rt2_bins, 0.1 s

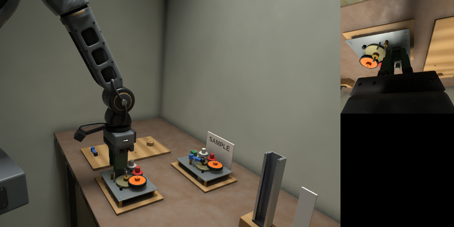R 415 -111 67, 0 0 -100, 25 97 0, 19. Base. Camera 22 -636 422, 72 62 -30, 67 -74 6

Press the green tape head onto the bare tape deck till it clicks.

0 128 128 126 128 128 128 254 128 128 128
